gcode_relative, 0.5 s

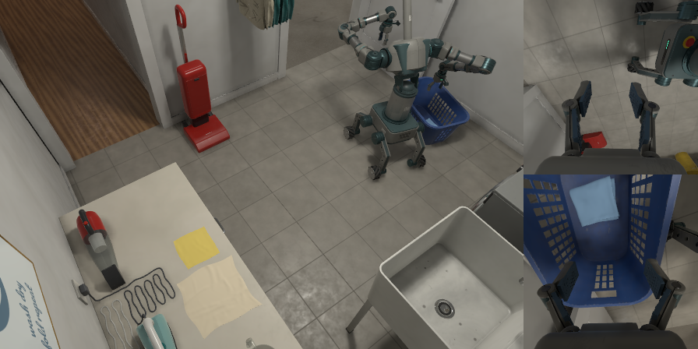R 157 -427 409, -1 1 -100, 4 100 1, 91. L 428 -29 739, 0 -1 -100, -100 0 0, 55. Base. Camera -1594 1551 2310, 57 -19 -80, -31 -95 0

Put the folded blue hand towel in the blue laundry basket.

M2
